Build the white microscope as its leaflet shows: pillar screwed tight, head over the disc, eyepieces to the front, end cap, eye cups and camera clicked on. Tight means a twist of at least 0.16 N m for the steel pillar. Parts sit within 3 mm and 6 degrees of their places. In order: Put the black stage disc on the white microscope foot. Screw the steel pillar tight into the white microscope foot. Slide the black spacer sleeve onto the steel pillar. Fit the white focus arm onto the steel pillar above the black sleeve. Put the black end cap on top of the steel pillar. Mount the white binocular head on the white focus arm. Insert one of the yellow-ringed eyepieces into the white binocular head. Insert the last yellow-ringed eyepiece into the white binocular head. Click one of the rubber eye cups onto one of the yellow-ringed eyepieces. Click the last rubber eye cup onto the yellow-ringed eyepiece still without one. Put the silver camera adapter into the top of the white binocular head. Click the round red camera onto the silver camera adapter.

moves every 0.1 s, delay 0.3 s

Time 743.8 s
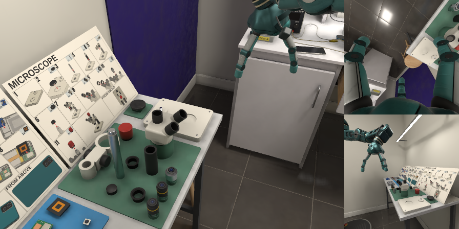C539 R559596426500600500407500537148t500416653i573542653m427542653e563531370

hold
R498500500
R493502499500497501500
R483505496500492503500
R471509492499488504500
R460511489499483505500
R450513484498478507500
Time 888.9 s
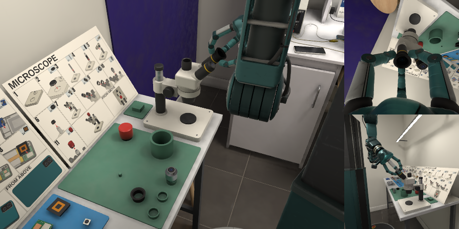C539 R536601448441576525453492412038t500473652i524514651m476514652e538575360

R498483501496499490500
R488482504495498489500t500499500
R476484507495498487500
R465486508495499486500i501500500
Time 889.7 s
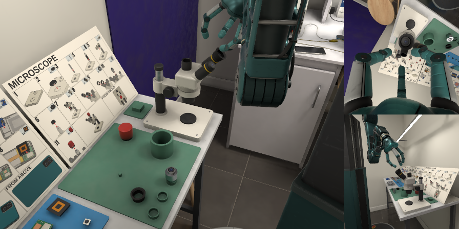C539 R529588449463592516453497412051t500466653i529517652m471517653e543576374

R458520478496499491500
R462524471496499493500
R468528466497500494500
R473530464497500495500
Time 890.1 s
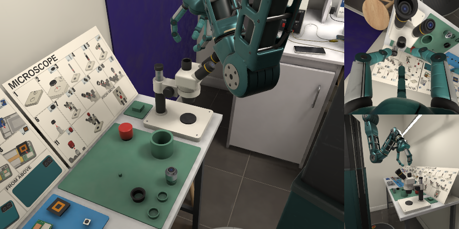C539 R509592445479597510453499412051t500466653i530517652m471517653e539575379

R477532462497499496500
R479533461498499497500
R481533460498500497500
R483532460498500497500
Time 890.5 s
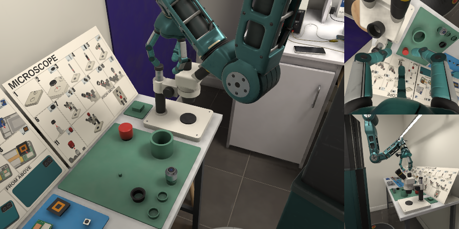C539 R496604431488599505453499412051t500466653i530517652m471517653e541576374

R485533459498500497500
R486534459498500498500
R487534458497500499500
R488533458497501499500
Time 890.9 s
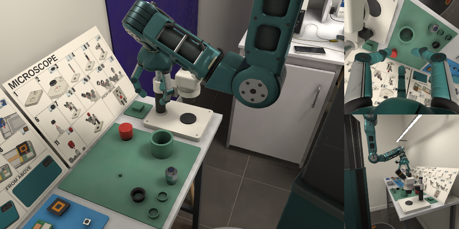C539 R488618413494600504453501412052t500466653i530517652m471517653e543576372

R488533458498501498500
R489534458
R489533460498500499500
R490530463
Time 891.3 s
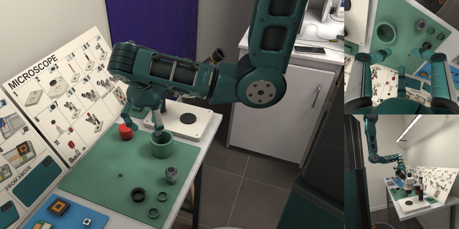C539 R483633396497600502453501412052t500466653i530517652m471517653e541576372

R492526468498501499500
R494522473
R495518481
R497514487
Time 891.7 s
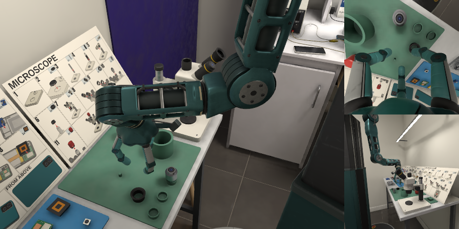C539 R479646379499600502452501412052t500466653i530517652m471517653e534575371

R499508494
R500502498499501500500
hold
hold
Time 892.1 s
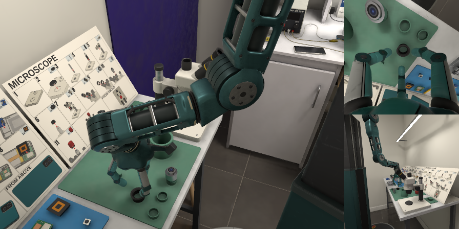C539 R477654371500600501452501412052t500466653i530517652m471517653e529575369

R500509501
R500518501
R499521500
R499519500
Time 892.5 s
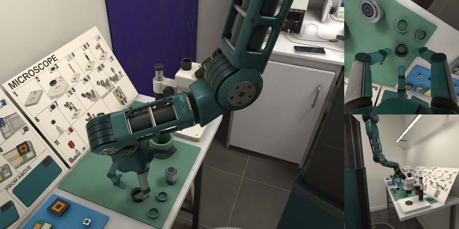C539 R477655371500600500451500413052t500466653i530517652m471517653e529575369

R500515500
R500510500
R500505500
hold
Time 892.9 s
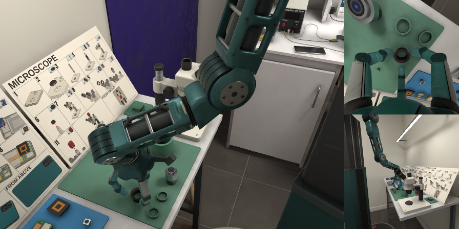C539 R477663371500600500451500413052t500466653i530517652m471517653e525574368

R501500500
hold
hold
Rt500503500i498499500m503499500
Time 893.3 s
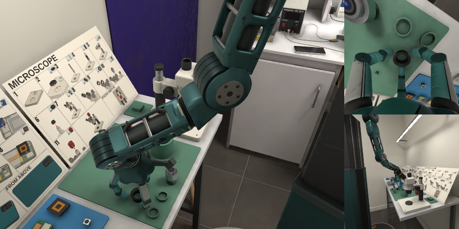C539 R477665371499600500451500413052t500466653i530517652m471517653e524574368

Rt500505500i496498500m505497500
Rt500505500
Rt500505500i496498500m505497500
Rt500505500i496498500m505497500
Rt500505500i496498500
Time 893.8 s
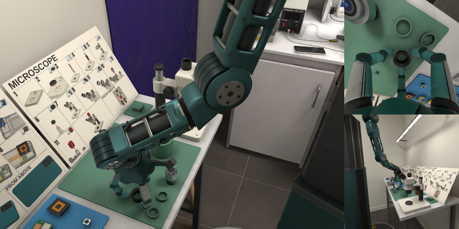C539 R477665371499600500451500413045t500469653i527516652m474515653e524574368

Rt500505500i496498500m505497500
Rt500505500i496498500m505497500
Rt500501500i499499500m501500500
Rt500508496i489494495m511494494
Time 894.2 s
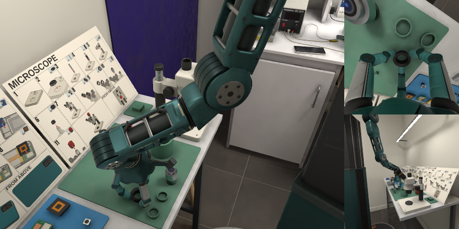C539 R477665371500600500451500413034t500475653i523513652m479512653e524574368

Rt500517491i479488488m522488487
Rt500524488i471483482m529483481
Ri473484483m527484482
Rt500521489
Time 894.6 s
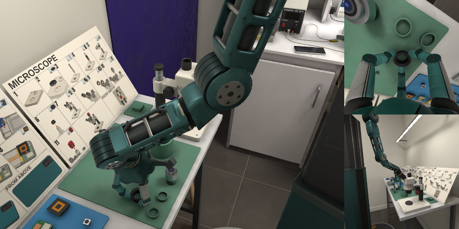C539 R477665371500600500451500413029t500478652i521512652m481511652e524574368

Ri474485484
hold
R500499500
R500493500500500501500
